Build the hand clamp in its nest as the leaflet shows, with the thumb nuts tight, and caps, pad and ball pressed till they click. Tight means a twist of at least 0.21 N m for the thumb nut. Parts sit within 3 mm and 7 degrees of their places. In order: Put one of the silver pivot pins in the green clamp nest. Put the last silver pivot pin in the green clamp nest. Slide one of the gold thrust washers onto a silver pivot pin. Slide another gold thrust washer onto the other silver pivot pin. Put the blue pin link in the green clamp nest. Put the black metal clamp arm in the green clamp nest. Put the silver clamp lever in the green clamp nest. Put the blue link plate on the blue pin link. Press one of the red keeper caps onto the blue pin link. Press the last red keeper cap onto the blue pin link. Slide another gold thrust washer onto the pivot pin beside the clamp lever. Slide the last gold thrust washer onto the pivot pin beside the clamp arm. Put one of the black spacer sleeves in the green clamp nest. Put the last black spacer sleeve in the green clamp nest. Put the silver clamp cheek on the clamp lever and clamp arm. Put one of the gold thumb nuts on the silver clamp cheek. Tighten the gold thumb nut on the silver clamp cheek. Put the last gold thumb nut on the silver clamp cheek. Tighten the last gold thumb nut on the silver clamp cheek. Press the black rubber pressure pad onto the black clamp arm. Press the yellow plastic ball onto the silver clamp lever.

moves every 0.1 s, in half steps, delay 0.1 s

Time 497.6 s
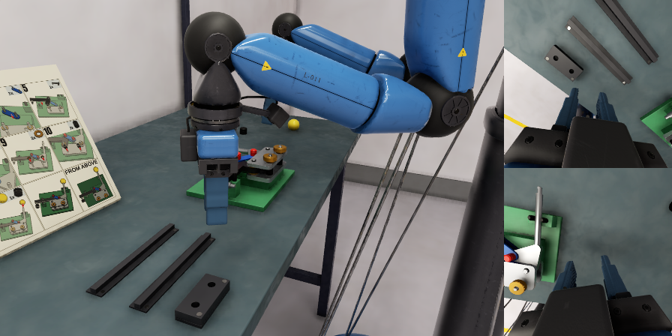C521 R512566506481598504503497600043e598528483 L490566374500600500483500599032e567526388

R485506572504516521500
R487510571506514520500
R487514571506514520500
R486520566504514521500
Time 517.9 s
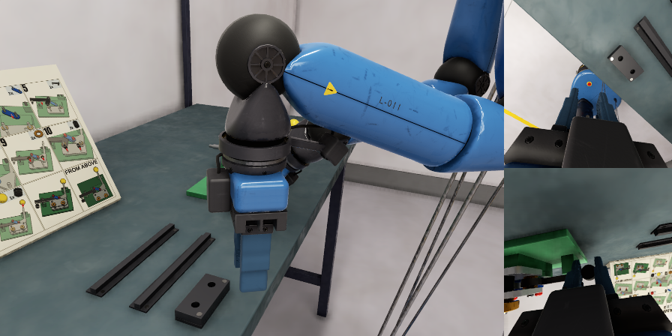C521 R495582428431567529461500408023e605527447 L503566340500600500483500598032e579526355

R503500498
R505500497
R505500497
R505500497
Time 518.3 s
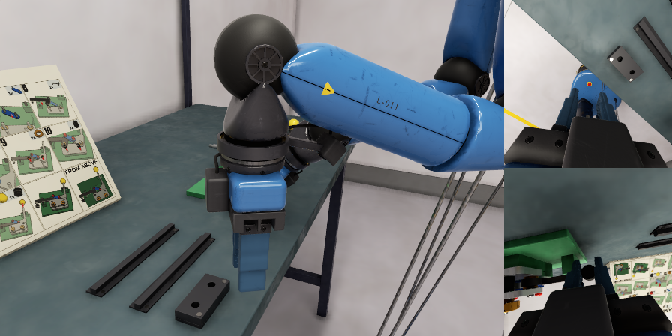C521 R496582428431567528462500408023e606527448 L502566340500600500483500598032e579526355

R508500497
R509500496
hold
hold
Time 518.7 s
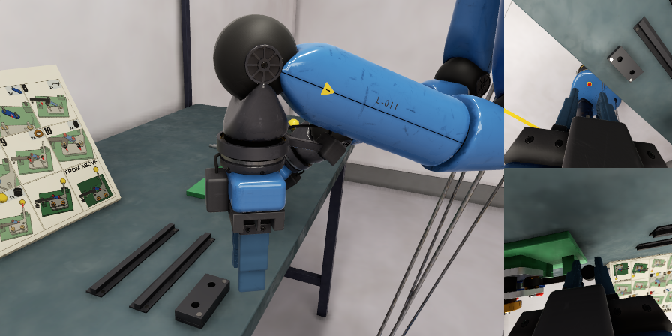C521 R497582427431567528462499408023e606527448 L502566340500600500483500598032e579526355

hold
hold
hold
hold
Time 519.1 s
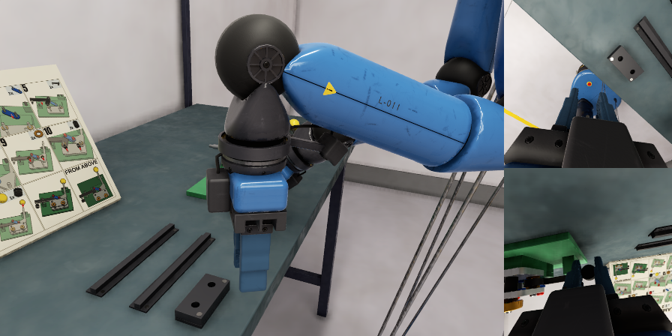C521 R497582427431567528462500408023e606527448 L503566340500600500483500598032e579526355

hold
R503500498
R508500497
R508500497
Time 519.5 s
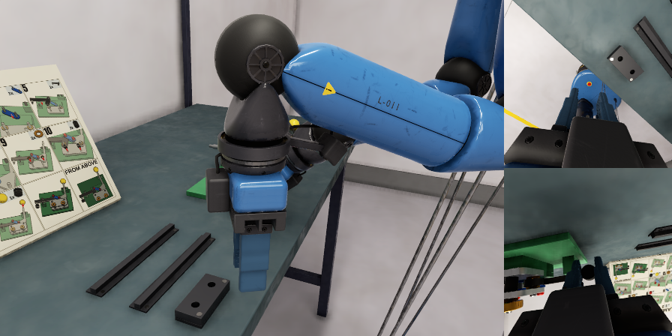C521 R497582427431567528461500408023e606527448 L503566340500600500483500598032e579526355

R506500498
hold
hold
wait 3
R497500499
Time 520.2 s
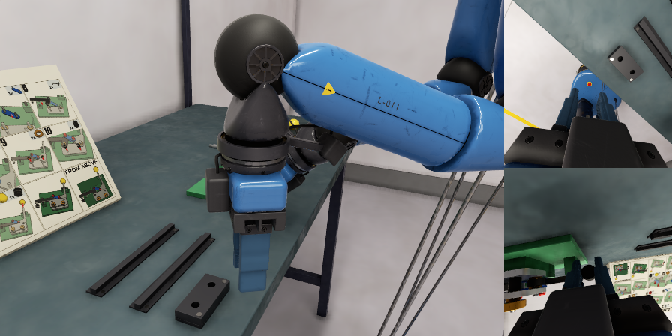C521 R498582427431567528462500408023e607527448 L503566340500600500483500598032e579526355

R496500501
R495498503
R496498505
R495498503
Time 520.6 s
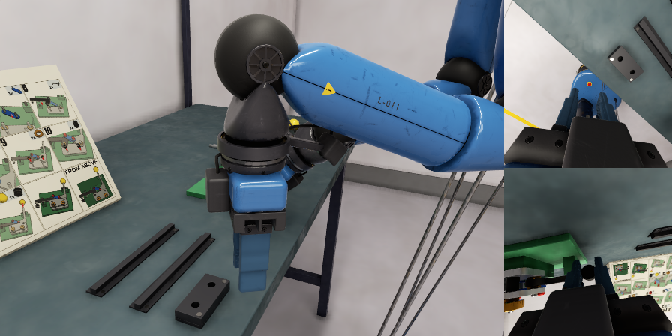C521 R497582427431567528462499408023e607527448 L503566340500600500483500598032e579526355

R496500501
R496500501
R497500502
R497500502
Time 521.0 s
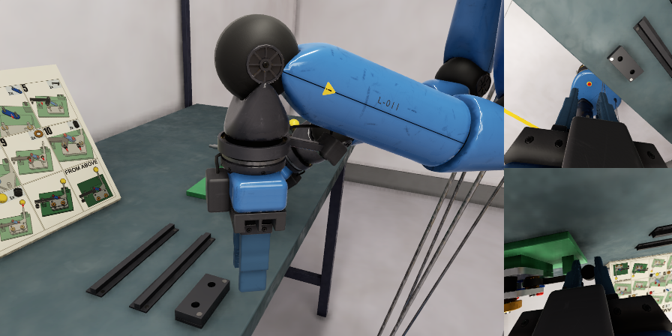C521 R496582427431567528462500408023e606527448 L503566340500600500483500598032e579526355

R497500502
R495500503
hold
R497500502
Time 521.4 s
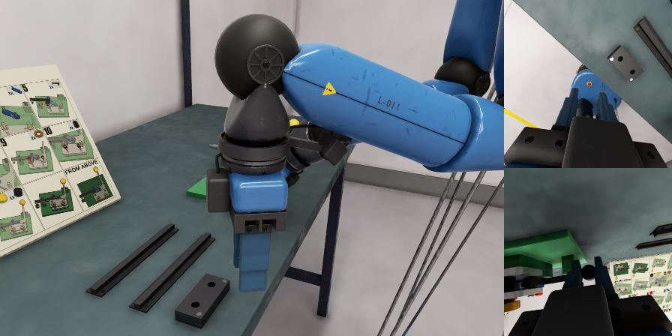C521 R496582428431567528462500408023e606527448 L503566340500600500483500598032e579526355

R497500502
R497500502
R494500502
R492500503
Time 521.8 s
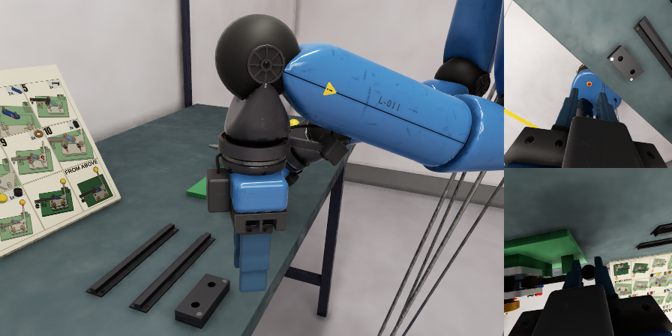C521 R495582428431567528462500408023e605527448 L503566340500600500483500598032e579526355

R492502503
R492502505
hold
hold
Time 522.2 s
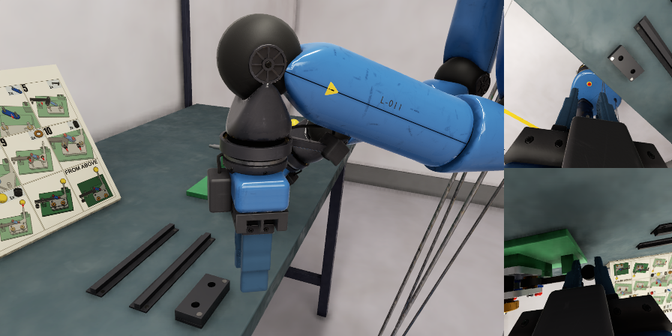C521 R495582428431567528461500408023e605527447 L503566340499600500483500598032e579526355

hold
R493502504
R495502503
R497500502
R498500501
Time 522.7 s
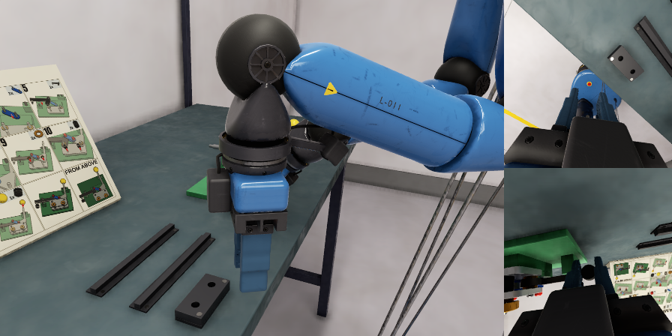C521 R495582428431567529461500408023e605527447 L503566340500600500483500598032e579526355

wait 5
R498500501
hold
hold
R499500498
hold
hold
hold
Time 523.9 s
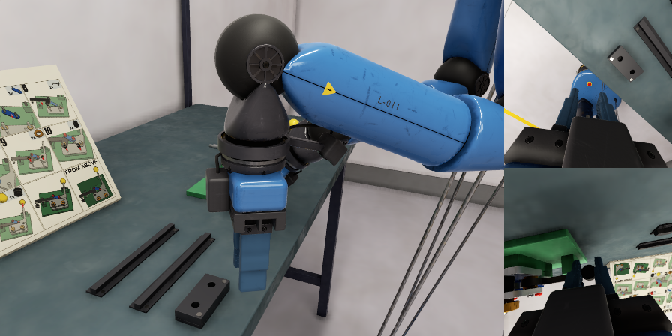C521 R495582428431567529461500408023e605527447 L503566340500600500483500598032e579526355

hold
hold
hold
R502498499
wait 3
R502500499
hold
hold
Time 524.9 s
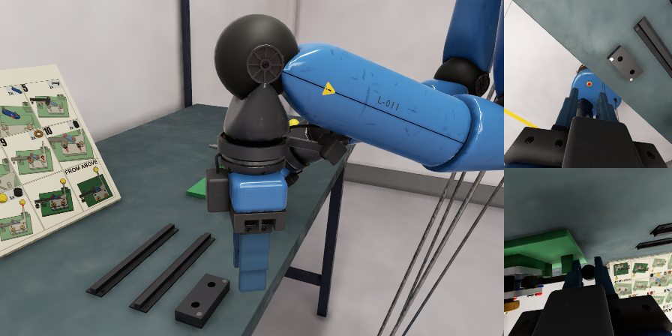C521 R495582428431567528462500408023e605527448 L502566340500600500483500598032e579526355

hold
hold
R502500499
hold
hold
R502500499500500500515
R502500499500500500511
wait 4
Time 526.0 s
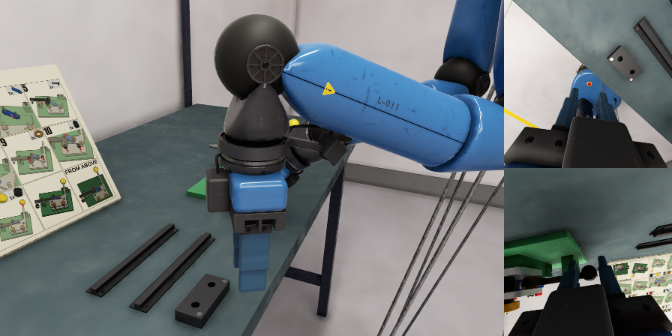C521 R496582428431567528462500408038e606527448 L503566340500600500483500598032e579526355

R500498500
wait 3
R502498499500500500520
R503496498
R506492498
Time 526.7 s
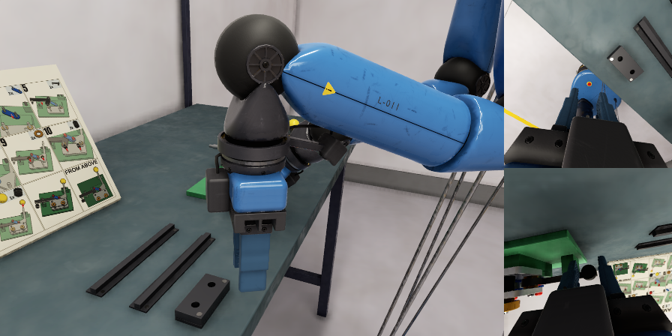C521 R496582427431567528462500408034e606527448 L503566340500600500483500598032e579526355

R509486496
R513482494
R514478493
R518474495
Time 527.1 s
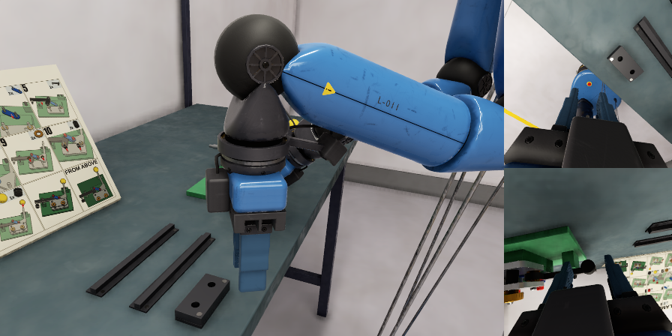C521 R498579427431567528462499408054e607527449 L502566340500600500483500598032e579526355

R519468500
R518464512
R518462524
R519460533
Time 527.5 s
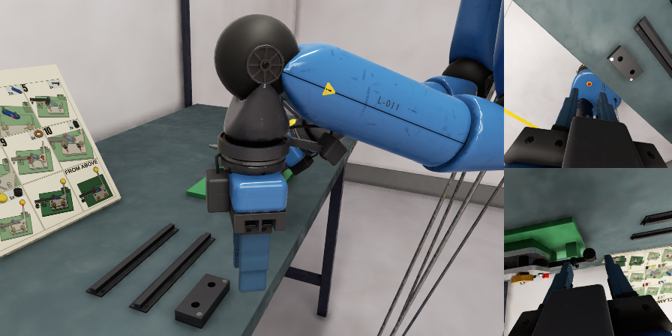C521 R502572427431567528462499408054e611527451 L503566340500600500483500598032e579526355

R520462542500502500500
R524466551503510501500
R528472561504516502500
R532482567505520504500
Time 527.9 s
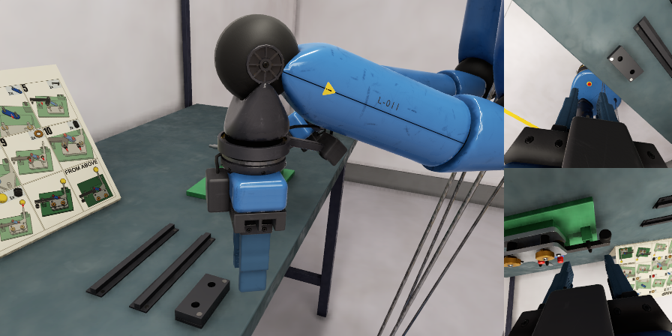C521 R506564436432567530459500409054e618527454 L503566340500600500483500598032e579526355

R536490570505522504500
R538496566504522502500
R538498561504520502500
R538498561505520504500
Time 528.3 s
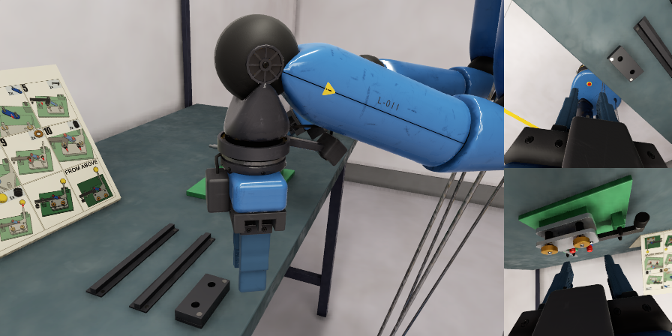C521 R514561451436564542445501416054e626526456 L503566340500600500483500598032e579526355

R538498561505520504500
R537502564506520501500
R536502567506520501500
R538502566504522502500
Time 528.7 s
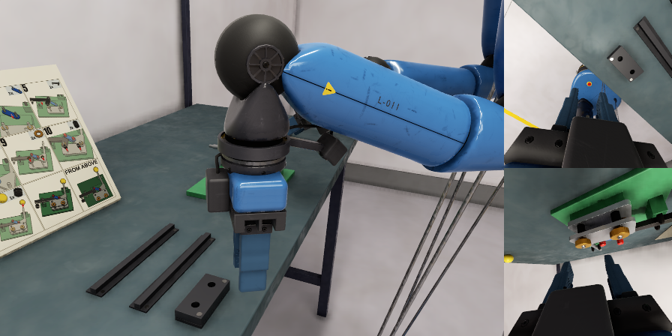C521 R522561465442562554434503425054e633524457 L503566340500600500483500598032e579526355

R541502566504522502500
R538496566505520504500
R536494563505520504500
R536494563504520502500
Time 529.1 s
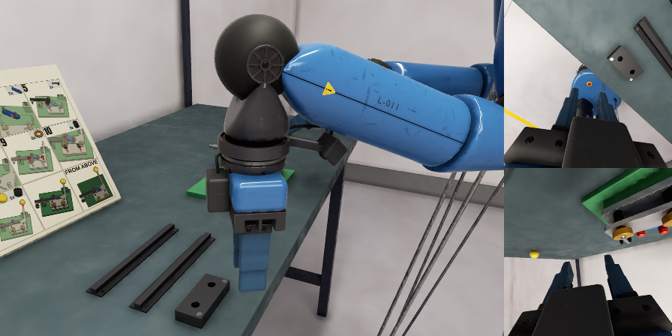C521 R531561480450559564423503437054e639523454 L503566340500600500483500598032e579526355

R537496564506520501500
R539500563507520503500
R538506561505520504500
R539512560504522502500
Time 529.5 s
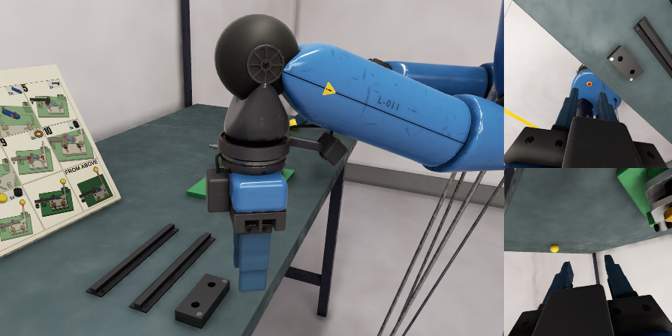C521 R538561492458556572415503448054e642521449 L503566340500600500483500598032e579526355

R542516561504522502500
R542518561504520502500
R541520559504520502500
R538520559504520502500
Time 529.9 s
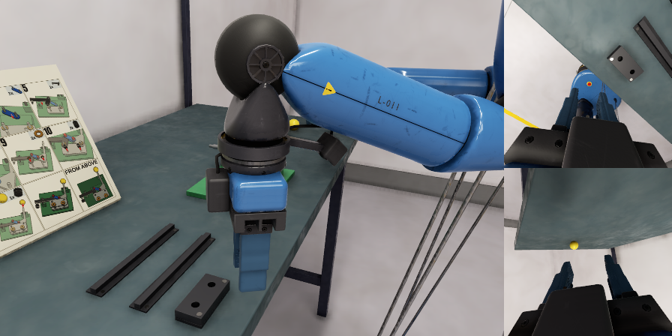C521 R548564508470553580407502464054e642521442 L503566340500600500483500598032e579526355

R538522559506520501500
R536520555506520501500
R536518551504518502500
R534516545502516503500
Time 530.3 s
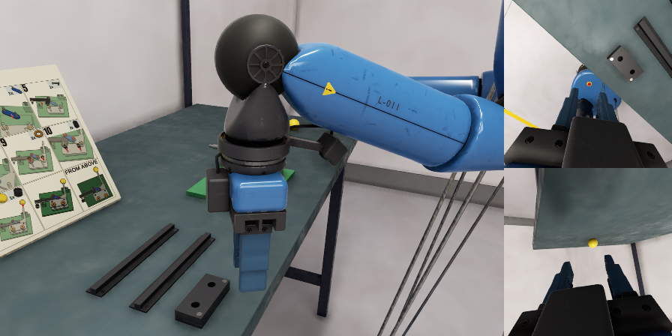C521 R555568519480550584403502476054e637522437 L503566340500600500483500598032e579526355

R532514541504516502500
R527512537504512502500
R522512531501508502500
R521512525
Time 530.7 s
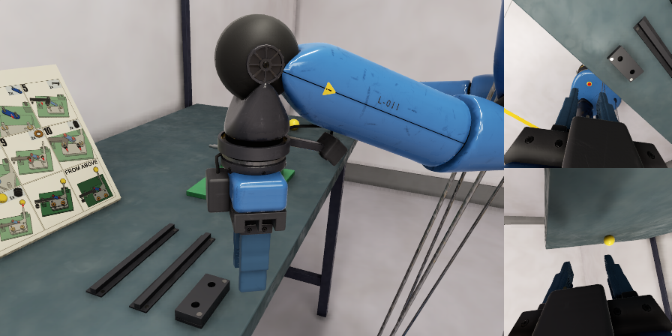C521 R563572530490547588401500489054e632523434 L503566340500600500483500598032e579526355

R516510521502502499500
R512506518
R507504514
R505504508
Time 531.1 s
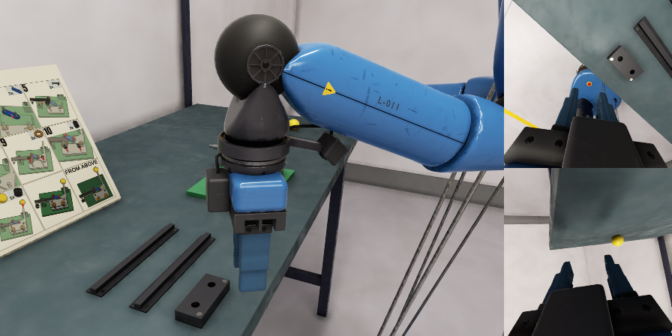C521 R566574535492547588400500491054e629524433 L503566340500600500483500598032e579526355

R503502505
hold
hold
hold
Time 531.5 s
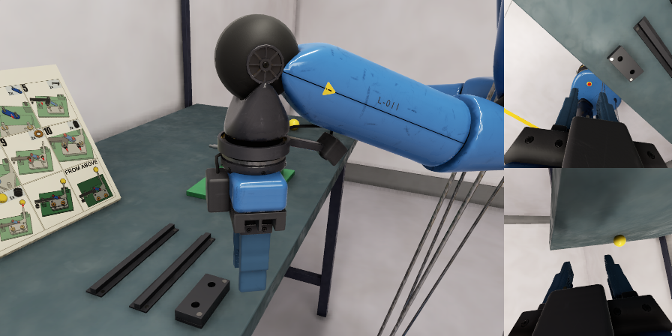C521 R567575537492547588400500491054e628524433 L503566340500600500483500598032e579526355

B502499500
B507496500
B514492500
B521488500
B527484499
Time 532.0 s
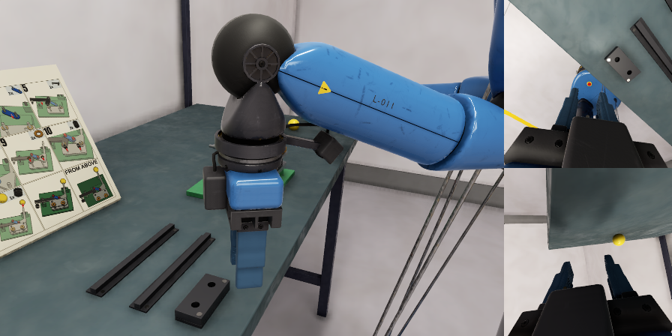C521 R566574539492546588400500491054e626524436 L501566342499600500483500598032e577526357

B532481499
B536479500
B538478500
B539478499
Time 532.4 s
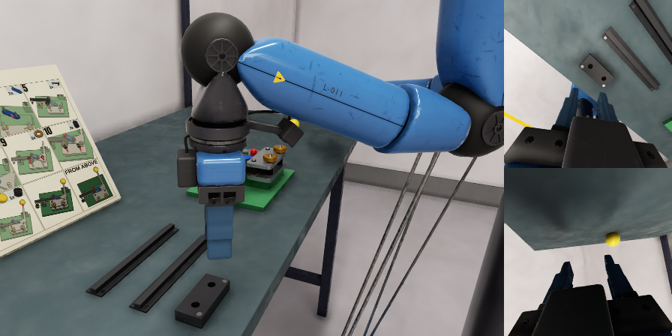C521 R558575550492547588400500491054e617524449 L493566354500600500483500599032e568526371

B538478499
B536479500
B532481500
B527484499
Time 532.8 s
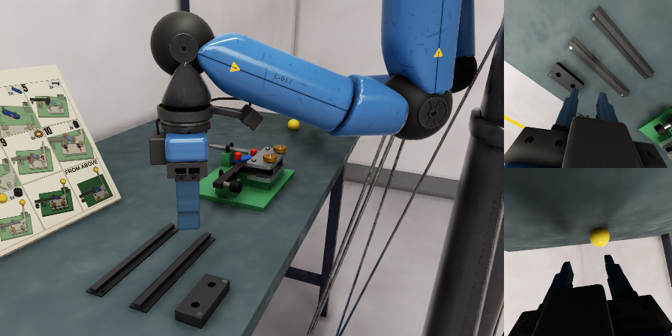C521 R545575569493547588400500491054e606524465 L480566373500600500483500599032e557526386

B521488499
B514492500
B507496500
hold
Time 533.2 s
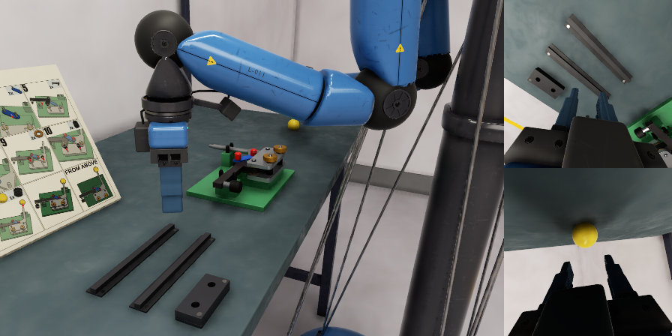C521 R539576578493547588400500492054e599524474 L473566382500600500483500599032e550526396

hold
hold
hold
hold
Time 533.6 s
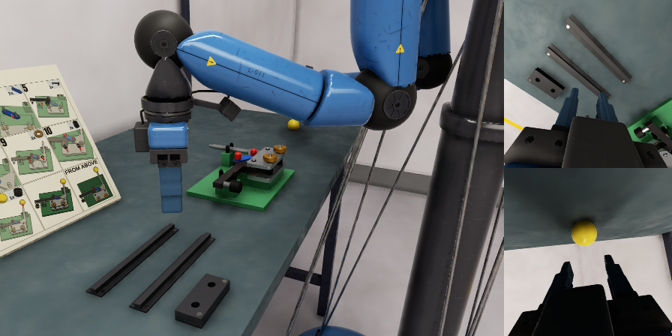C521 R539575578493547588400500492054e599524474 L473566382500600500483500599032e550526396

hold
hold
hold
hold
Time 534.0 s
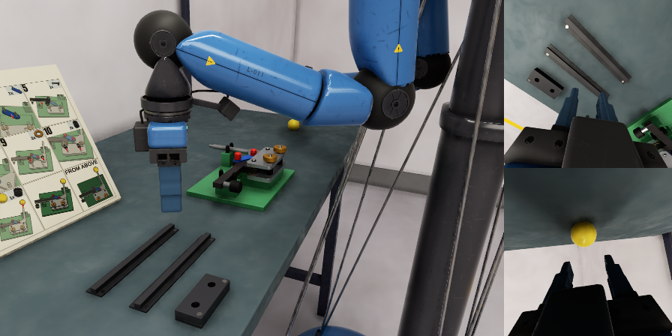C521 R539575578493547588400500492054e599524474 L473566382500600500483500599032e550526396

R500500500
R498504501
R498508501
R498510501
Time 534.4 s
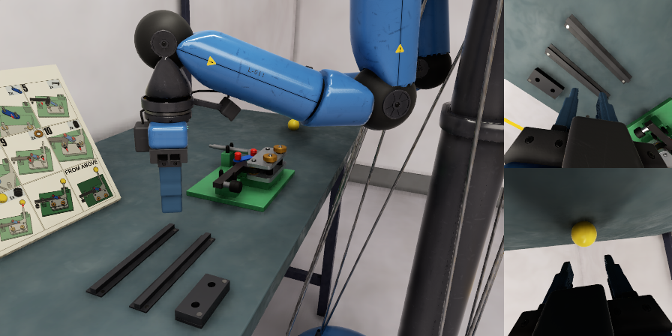C521 R539575578493547588400500492054e599524474 L473566382500600500483500599032e550526396

R500510500
R502510499
R502510499
R500512500
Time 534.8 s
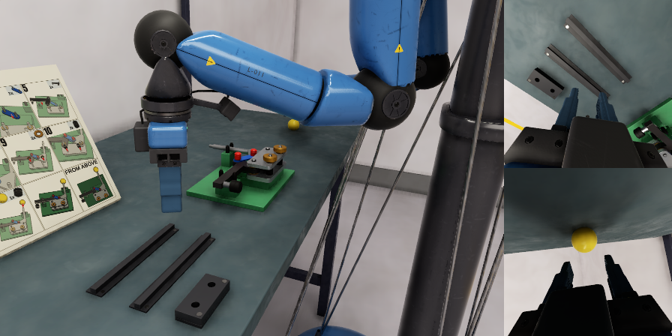C521 R539578578493547588400500492054e598524475 L473566382500600500483500599032e550526396

R499512498
R499512498
R499510498
R500510500
